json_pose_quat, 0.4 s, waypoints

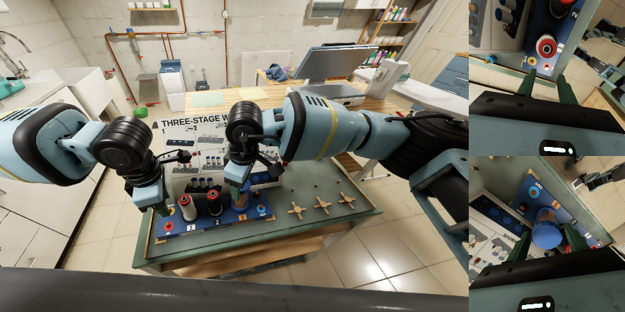R 410 -2 1015, 0 0 -100, -93 36 0, 67. L 343 197 1015, 0 0 -100, -93 -37 0, 42. Base. Head 3 45. Camera 151 4 1394, 71 4 -71, 5 -100 0
{"right": {"position": [0.410, -0.002, 1.015], "rotation": [0.001, -0.564, 0.826, 0.001], "gripper": 0.067}, "left": {"position": [0.343, 0.197, 1.015], "rotation": [0.000, -0.827, 0.563, -0.001], "gripper": 0.042}, "base": [0.000, 0.000, 0.000], "head": [0.052, 0.784]}

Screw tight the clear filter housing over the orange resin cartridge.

{"right": {"position": [0.410, -0.001, 1.015], "rotation": [0.001, -0.339, 0.941, 0.001], "gripper": 0.046}, "left": {"position": [0.343, 0.198, 1.015], "rotation": [-0.002, -0.827, 0.562, 0.001]}}
